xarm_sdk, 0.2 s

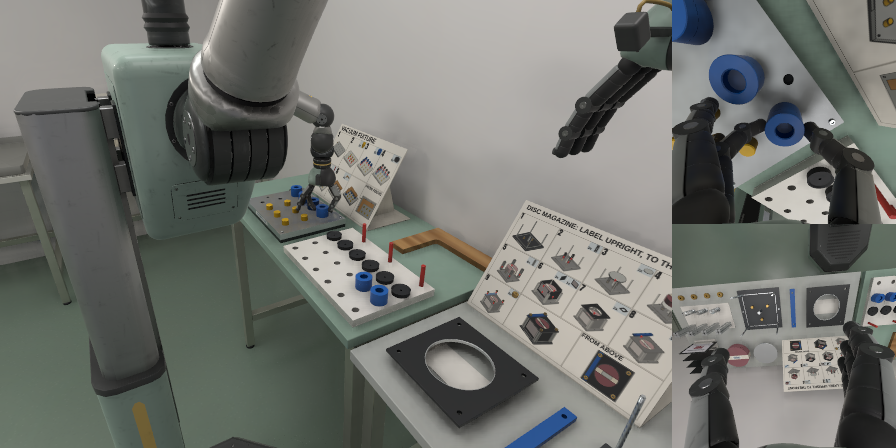R 402 -538 499, 0 0 -100, 0 100 0, 126, tips 0 -75 145, 23 74 147, 0 74 147, -23 74 147. L 538 413 42, -1 1 -100, 71 -71 -1, 40, tips 0 30 144, 23 -79 145, 0 -27 147, -23 -79 145. Base. Camera -68 -729 622, 45 77 -45, 87 -50 1
right.set_servo_cartesian([402.3, -538.1, 498.6, 179.9, -0.1, 180.0])
right.set_gripper_position(850)
right.move_thumb(0.0, -75.3, 145.1)
right.move_index(23.0, 73.6, 146.7)
right.move_middle(0.0, 73.6, 146.7)
right.move_ring(-23.0, 73.6, 146.7)
left.set_servo_cartesian([537.5, 413.1, 42.3, -179.4, 0.2, 45.2])
left.set_gripper_position(270)
left.move_thumb(0.0, 30.3, 144.3)
left.move_index(23.0, -79.4, 144.7)
left.move_middle(0.0, -27.5, 146.5)
left.move_ring(-23.0, -79.0, 144.6)
base.move(0.0, 0.0, 0.0)

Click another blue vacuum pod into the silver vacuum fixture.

right.set_servo_cartesian([402.5, -538.0, 498.7, 180.0, -0.1, 180.0])
left.set_servo_cartesian([536.9, 413.6, 40.7, -179.4, 0.2, 45.2])
left.set_gripper_position(283)
left.move_thumb(0.0, 32.1, 144.3)
left.move_index(23.0, -79.3, 144.9)
left.move_middle(0.0, -28.9, 146.5)
left.move_ring(-23.0, -78.4, 144.7)
base.move(0.0, 0.2, 0.0)
